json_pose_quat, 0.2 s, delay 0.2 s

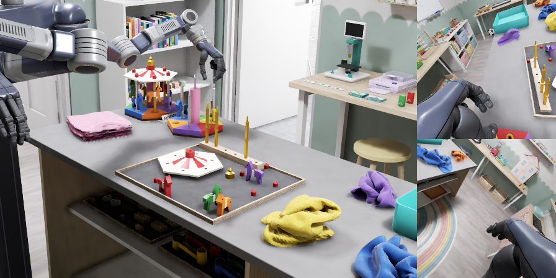R 297 -471 385, 1 0 -100, 94 -34 1, 96, tips 15 -12 123, 21 106 124, 4 106 125, -13 107 122, -28 104 102. L 376 670 229, 2 -27 -96, -100 -2 -2, 27, tips 15 -26 124, 24 -68 125, 6 -68 125, -10 -40 66, -22 -39 59. Base. Camera 1047 -1461 816, -28 89 -35, 95 31 2
{"right": {"position": [0.297, -0.471, 0.385], "rotation": [0.004, 0.819, 0.573, 0.004], "gripper": 0.096, "thumb": [0.015, -0.012, 0.123], "index": [0.021, 0.106, 0.124], "middle": [0.004, 0.106, 0.125], "ring": [-0.013, 0.107, 0.122], "little": [-0.028, 0.104, 0.102]}, "left": {"position": [0.376, 0.670, 0.229], "rotation": [0.087, 0.708, -0.693, 0.102], "gripper": 0.027, "thumb": [0.015, -0.026, 0.124], "index": [0.024, -0.068, 0.125], "middle": [0.006, -0.068, 0.125], "ring": [-0.010, -0.040, 0.066], "little": [-0.022, -0.039, 0.059]}, "base": [0.000, 0.000, 0.000]}

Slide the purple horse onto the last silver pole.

{"right": {"position": [0.297, -0.471, 0.386]}, "left": {"position": [0.389, 0.593, 0.224], "rotation": [0.112, 0.503, -0.854, 0.072], "index": [0.024, -0.067, 0.125], "ring": [-0.010, -0.040, 0.065], "little": [-0.021, -0.040, 0.059]}}
